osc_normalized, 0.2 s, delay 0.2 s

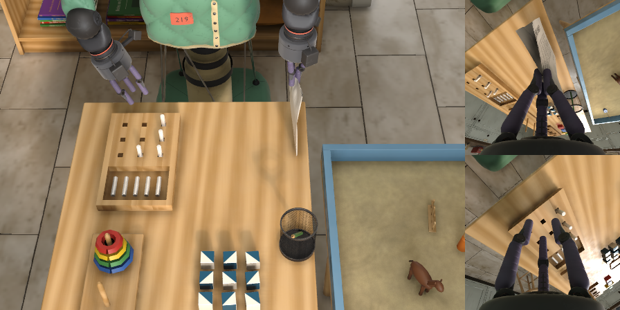R 525 -135 115, 0 34 -94, 0 94 34, 37. L 564 257 198, 0 -3 -100, 0 100 -3, 4. Camera 1702 172 1357, -62 -4 -79, -2 100 -3

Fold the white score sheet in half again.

[0.000, 0.002, 0.000, 0.000, 0.000, 0.000, 0.28, -0.001, 0.007, -0.022, -0.159, 0.005, 0.007, 1.00]
